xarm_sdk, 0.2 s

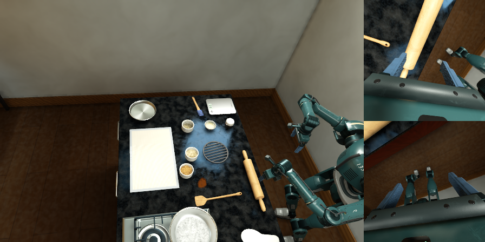R 397 -126 253, 0 0 -100, 0 -100 0, 110. L 557 71 148, 6 -20 -98, -91 -41 3, 82. Base. Camera 1109 797 1452, -1 -64 -77, -99 -8 8
right.set_servo_cartesian([397.2, -125.6, 253.1, -180.0, 0.0, -0.1])
right.set_gripper_position(850)
left.set_servo_cartesian([557.3, 70.7, 148.4, 178.2, -11.7, -65.4])
left.set_gripper_position(634)
base.move(0.0, 0.0, 0.0)

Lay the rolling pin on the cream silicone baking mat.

right.set_servo_cartesian([397.2, -125.6, 253.1, -179.9, 0.0, -0.1])
left.set_servo_cartesian([577.4, 55.4, 141.3, 179.5, -13.4, -74.7])
